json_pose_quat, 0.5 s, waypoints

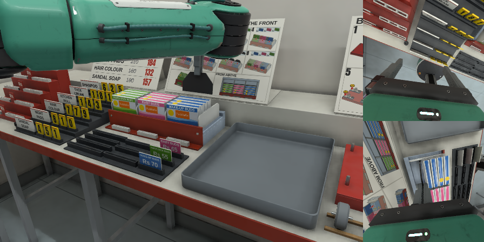R 690 -373 1033, -12 4 -99, -97 22 13, 3. L 557 249 1102, 0 0 -100, 0 -100 0, 110. Base. Camera -194 -627 1226, 87 32 -38, 33 -94 -5
{"right": {"position": [0.690, -0.373, 1.033], "rotation": [0.038, 0.621, -0.781, -0.053], "gripper": 0.003}, "left": {"position": [0.557, 0.249, 1.102], "rotation": [0.000, -1.000, 0.000, 0.001], "gripper": 0.110}, "base": [0.000, 0.000, 0.000]}

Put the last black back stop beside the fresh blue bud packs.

{"right": {"position": [0.691, -0.374, 1.004], "rotation": [0.033, 0.622, -0.781, -0.044], "gripper": 0.000}, "left": {"position": [0.557, 0.249, 1.101], "rotation": [0.003, -1.000, 0.000, 0.000]}, "base": [0.000, 0.001, 0.000]}
